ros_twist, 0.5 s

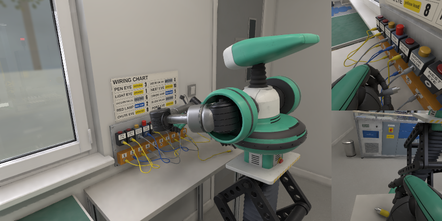R 341 -318 61, -19 -49 -85, -94 35 0, 71, tips 15 -12 123, 15 104 124, 6 44 74, -10 40 66, -21 39 60. L 507 18 210, 48 -20 -86, -12 -98 16, 2, tips 17 -34 107, 18 -57 108, 6 -45 63, -11 -43 56, -22 -42 51. Base. Camera -371 810 666, 74 -61 -27, -65 -76 -5

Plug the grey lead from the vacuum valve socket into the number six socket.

right_twist: {linear: {x: 0.000, y: 0.000, z: 0.000}, angular: {x: 0.00, y: 0.00, z: 0.00}}
right_gripper: {position: 0.071}
right_thumb: {thumb_x: 0.000, thumb_y: 0.000, thumb_z: 0.000}
right_index: {index_x: 0.000, index_y: 0.000, index_z: 0.000}
right_middle: {middle_x: 0.000, middle_y: 0.000, middle_z: 0.000}
right_ring: {ring_x: 0.000, ring_y: 0.000, ring_z: 0.000}
right_little: {little_x: 0.000, little_y: 0.000, little_z: 0.000}
left_twist: {linear: {x: 0.068, y: -0.028, z: -0.019}, angular: {x: 0.03, y: -0.01, z: 0.15}}
left_gripper: {position: 0.000}
left_thumb: {thumb_x: 0.002, thumb_y: -0.009, thumb_z: -0.005}
left_index: {index_x: 0.002, index_y: 0.009, index_z: -0.005}
left_middle: {middle_x: 0.000, middle_y: 0.000, middle_z: 0.000}
left_ring: {ring_x: 0.000, ring_y: 0.000, ring_z: 0.000}
left_little: {little_x: 0.000, little_y: 0.000, little_z: 0.000}
cmd_vel: {linear: {x: 0.000, y: 0.000}, angular: {z: 0.000}}
